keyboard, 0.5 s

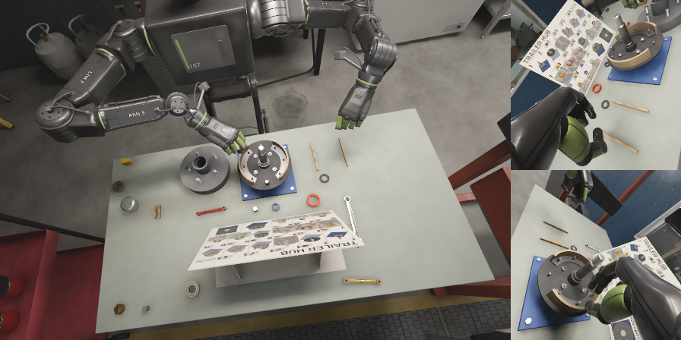R -148 735 403, 15 98 -14, 92 -19 -35, 18, tips 15 30 124, 24 63 125, 6 63 126, -10 40 66, -22 40 59. L 204 745 479, 0 100 -1, 54 0 84, 8, tips 18 -31 106, 18 -63 108, 7 -43 74, -10 -40 66, -22 -39 60. Base. Camera 1761, -10 91 40, 99 11 0

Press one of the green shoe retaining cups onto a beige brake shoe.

R> a3 f3 s9 x1 L> a3 f1 s8 x1 B 91 -51 0.0
